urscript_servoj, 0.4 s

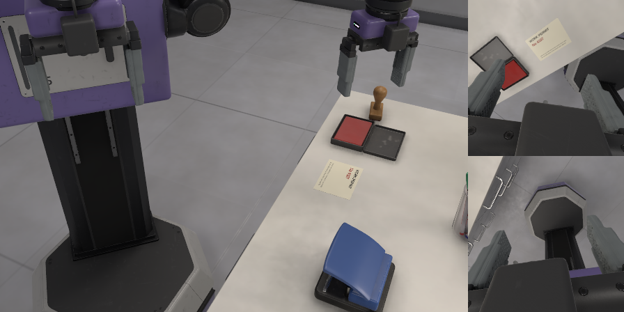R joints 143 10 68 84 107 109 -153, 424 17 345, 0 0 -100, 0 -100 0, 94. L joints 169 -7 -47 118 35 -71 -33, 335 471 238, 0 0 -100, 0 -100 0, 94. Torso joints 580. Camera 950 14 652, -74 25 -62, 32 95 0
servoj([2.4994, 0.1814, 1.1867, 1.4596, 1.8727, 1.9070, -2.6663]) # right
rq_move(0) # right
servoj([2.9498, -0.1246, -0.8141, 2.0564, 0.6022, -1.2422, -0.5826]) # left
rq_move(0) # left
set_torso([0.580])

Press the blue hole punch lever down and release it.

servoj([2.4977, 0.1815, 1.1858, 1.4584, 1.8723, 1.9065, -2.6678]) # right
servoj([2.9035, -0.1610, -0.7909, 2.0411, 0.6690, -1.2537, -0.5230]) # left
rq_move(141) # left
